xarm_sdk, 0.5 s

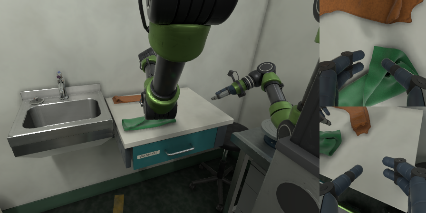R 483 -234 949, 70 32 -64, 42 -91 0, 34, tips 0 -26 146, 12 25 147, -12 25 147. L 632 23 900, 26 -1 -97, -66 -73 -17, 29, tips 0 24 145, 12 -22 147, -12 -23 146. Base. Camera -207 390 1337, 81 -37 -46, -40 -92 4
right.set_servo_cartesian([483.2, -233.6, 949.2, 179.6, -50.1, 25.2])
right.set_gripper_position(227)
right.move_thumb(0.0, -25.7, 145.8)
right.move_index(11.5, 24.7, 146.9)
right.move_middle(-11.5, 25.2, 146.7)
left.set_servo_cartesian([631.9, 22.9, 900.3, -169.8, -11.3, -44.4])
left.set_gripper_position(197)
left.move_thumb(0.0, 23.9, 145.3)
left.move_index(11.5, -22.2, 146.5)
left.move_middle(-11.5, -22.6, 146.3)
base.move(0.0, 0.0, 0.0)

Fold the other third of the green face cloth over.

right.set_servo_cartesian([483.3, -233.5, 949.2, 179.6, -50.1, 25.2])
right.set_gripper_position(228)
right.move_thumb(0.0, -25.8, 145.8)
right.move_index(11.5, 24.0, 146.8)
right.move_middle(-11.5, 25.4, 146.7)
left.set_servo_cartesian([632.2, 21.9, 881.9, -174.5, -7.3, -43.2])
left.set_gripper_position(198)
left.move_thumb(0.0, 23.8, 145.3)
left.move_index(11.5, -22.9, 146.6)
left.move_middle(-11.5, -23.1, 146.6)
base.move(0.1, 0.0, 0.0)
